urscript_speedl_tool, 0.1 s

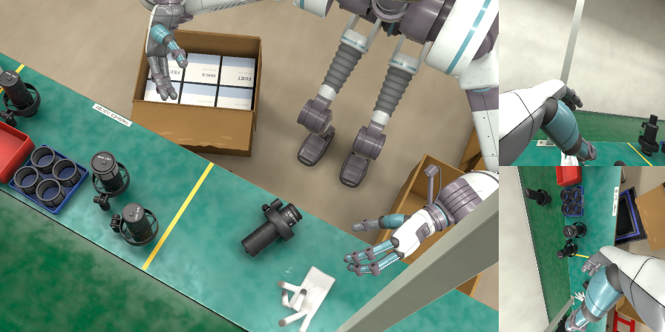R -136 1073 721, 37 7 -92, -35 93 -7, 106, tips 22 -4 154, 30 121 155, 6 123 154. L 284 1203 373, -85 52 0, 29 47 84, 94, tips 22 -3 154, 30 -115 155, 6 -119 154. Camera 1438, 3 91 42, 100 -3 0

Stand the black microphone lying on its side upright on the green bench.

speedl(in_tool([-0.045, -0.023, 0.128, -0.23, 0.06, 1.19]), a=5) # right
rq_move(39) # right
set_thumb([0.000, -0.091, -0.020]) # right
set_index([0.000, 0.046, -0.011]) # right
set_middle([0.000, 0.000, 0.000]) # right
speedl(in_tool([0.026, 0.029, 0.026, -0.14, -0.19, 0.51]), a=5) # left
rq_move(57) # left
set_thumb([0.001, -0.011, -0.004]) # left
set_index([0.000, 0.018, -0.008]) # left
set_middle([0.000, 0.019, 0.000]) # left
